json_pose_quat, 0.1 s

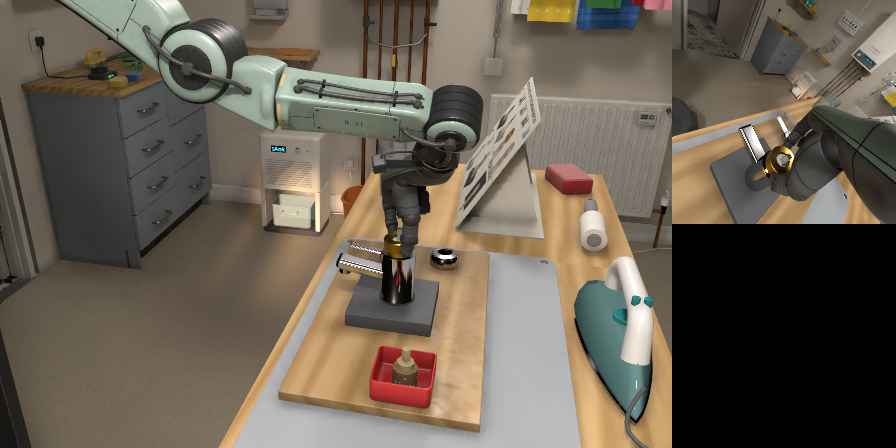R 682 -48 153, 0 0 -100, -18 98 0, 25, tips 20 29 148, 20 91 150, 8 54 75, -13 51 67. Base. Camera 521 -964 607, 6 91 -42, 100 -6 0
{"arm": {"position": [0.682, -0.048, 0.153], "rotation": [0.001, 0.089, -0.996, -0.002], "gripper": 0.025, "thumb": [0.020, 0.029, 0.148], "index": [0.020, 0.091, 0.150], "middle": [0.008, 0.054, 0.075], "ring": [-0.013, 0.051, 0.067]}, "base": [0.000, 0.000, 0.000]}

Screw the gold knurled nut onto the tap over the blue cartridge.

{"arm": {"position": [0.682, -0.049, 0.152], "rotation": [0.001, 0.089, -0.996, -0.001], "gripper": 0.010, "thumb": [0.021, 0.043, 0.145], "index": [0.022, 0.075, 0.147]}}
